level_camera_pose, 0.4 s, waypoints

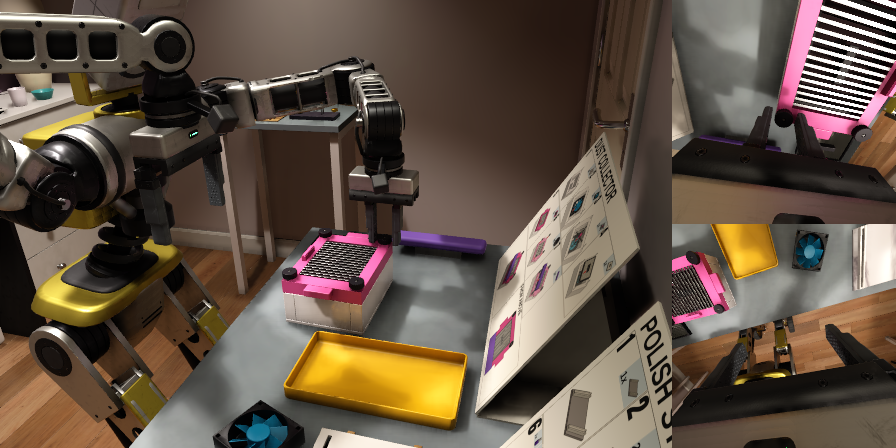R -200 287 661, 0 100 0, -37 0 -93, 110. L 61 453 903, 0 100 0, -93 -1 36, 32. Base. Camera 1351, -2 43 90, 100 6 0
R450572415500600500463500407110 L515613476500600500407499536032 B500500500

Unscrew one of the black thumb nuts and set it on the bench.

L515613476500600500407499536024
